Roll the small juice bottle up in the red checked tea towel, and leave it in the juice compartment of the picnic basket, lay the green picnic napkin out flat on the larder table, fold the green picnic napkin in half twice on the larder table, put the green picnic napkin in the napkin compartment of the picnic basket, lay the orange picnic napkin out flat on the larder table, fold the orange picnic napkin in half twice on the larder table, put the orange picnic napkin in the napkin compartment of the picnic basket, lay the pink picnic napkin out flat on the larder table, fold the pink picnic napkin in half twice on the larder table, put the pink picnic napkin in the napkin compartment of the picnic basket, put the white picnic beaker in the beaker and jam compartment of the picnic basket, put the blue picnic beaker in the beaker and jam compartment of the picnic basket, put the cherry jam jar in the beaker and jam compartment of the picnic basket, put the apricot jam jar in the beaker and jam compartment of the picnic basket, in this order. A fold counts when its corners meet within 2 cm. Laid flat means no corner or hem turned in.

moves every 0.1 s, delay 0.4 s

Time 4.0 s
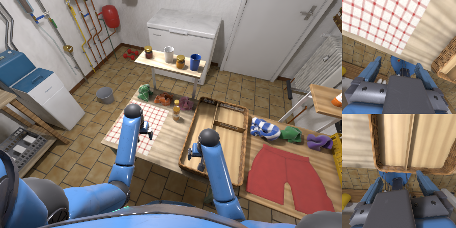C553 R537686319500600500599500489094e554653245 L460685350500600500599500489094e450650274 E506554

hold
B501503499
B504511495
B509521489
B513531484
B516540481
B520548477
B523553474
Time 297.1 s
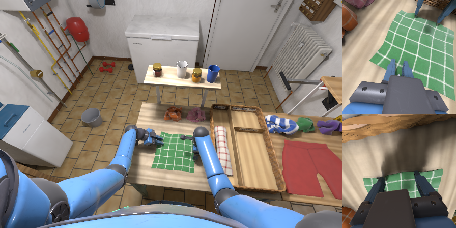C553 R539724343500600500488500401082e551650266 L486725362571570505506500400022e446646288 E506554

R507482492500493500500
R507482493500493499500
R507484493500494499500
R505489496500496500500
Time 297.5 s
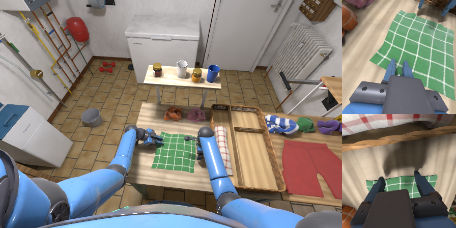C553 R544720341499600500494500400082e552650263 L486725362571570505506500400022e446646288 E506554

R502495498499498500500
hold
hold
R500500500
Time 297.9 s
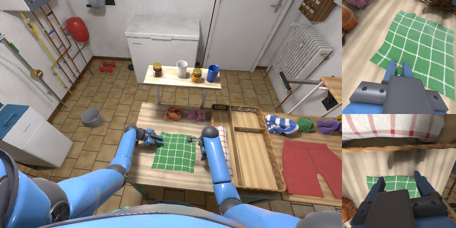C553 R547712338500600500504500400082e553651258 L486725362571570505506500400022e446646288 E506554

hold
L500500500500500500500
hold
hold
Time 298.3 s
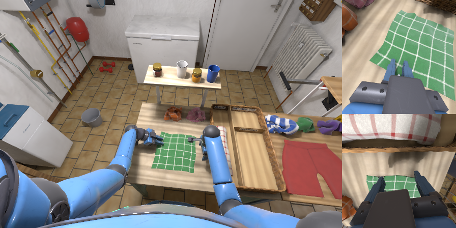C553 R548711337500600500506500400082e553651258 L486725362571570505506500400022e446646288 E506554

hold
R500499500500500500491 L500501500500500500534
R500499501
R499500502500501500500 L499499499500500501500
R498500502500502500491 L498495500
R497500502500503500500 L498490500
R496500503500503500492 L498487500
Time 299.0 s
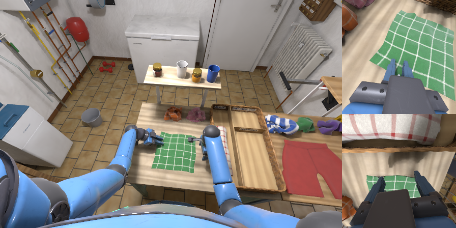C553 R548711337500600500506500400082e553651258 L486725362571570505506500400022e446646288 E506554

R495500503500503500500 L497487498500501502500
R495501503500504500500 L496488497500502505500
R496502504500504500500 L495491496500503509500
R495502505500503500500 L494494494500503512500
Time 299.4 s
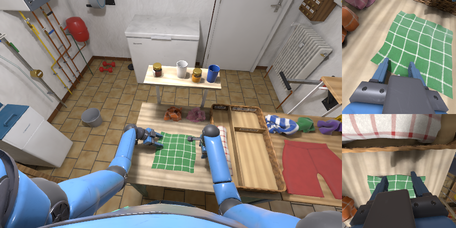C553 R547711338500600499503499400064e553651258 L486723362570571505506500400056e446647286 E506554

R495501504501503500500 L493495492500504514500
R495502503501503500500 L492495491500505515500
R494502503500502500500 L491495492500505515500
R494501504500502501500 L491494493500504515500
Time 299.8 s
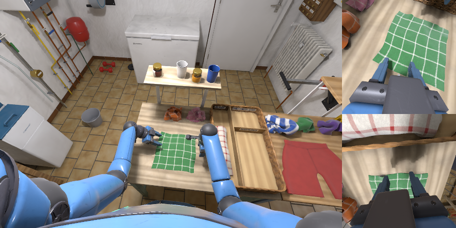C553 R545711340500600499497499400056e553651261 L484718361565576503504501400056e447648283 E506554

R495501504500503501500 L492495492500504515500
R495503503500503500500 L493496492500504515500
R495504503 L494498494500504515500
R495504503500501500500 L496500495500503515500
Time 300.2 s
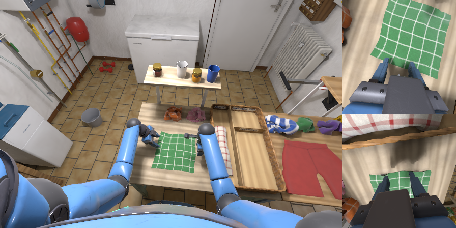C553 R542712341500600500494500400056e552650262 L480715357546589500497502400056e449649279 E506554

R494505502 L500503496501502514500
R494507501500501500500 L503505497501501513500
R496507500 L503506498501500511500
R497505500 L502504499501500508500
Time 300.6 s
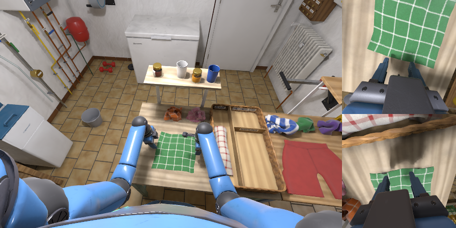C553 R540714343500600500490500401056e551650264 L477714354524597498490500400056e451650276 E506554

R497502499 L501502499501500505500
R498501499 L500501500500500502500
hold
L500500500
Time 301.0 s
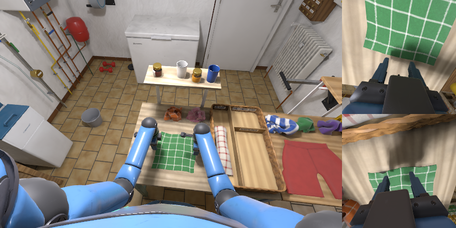C553 R538716344500600500488500401056e551650265 L478716353504600500489500401056e453650276 E506554

hold
hold
hold
R500500500 L500501499
